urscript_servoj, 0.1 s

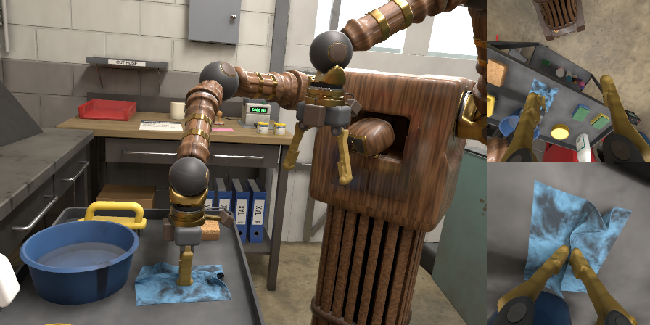R joints 100 18 43 67 -60 -54 77, 571 -192 840, 0 0 -100, 65 76 0, 2. L joints 146 -8 38 92 -18 -57 46, 430 -6 1079, 0 0 -100, 0 100 0, 100. Torso joints 414. Camera 1073 293 1265, -78 -57 -25, -60 80 8
servoj([1.7479, 0.3105, 0.7461, 1.1752, -1.0500, -0.9502, 1.3419]) # right
rq_move(249) # right
servoj([2.5528, -0.1416, 0.6551, 1.6071, -0.3134, -0.9902, 0.8013]) # left
rq_move(0) # left
set_torso([0.414])

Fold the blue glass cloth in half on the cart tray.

servoj([1.7871, 0.3108, 0.7717, 1.1936, -1.0581, -1.0012, 1.3635]) # right
rq_move(242) # right
servoj([2.5538, -0.1415, 0.6554, 1.6087, -0.3134, -0.9893, 0.8018]) # left
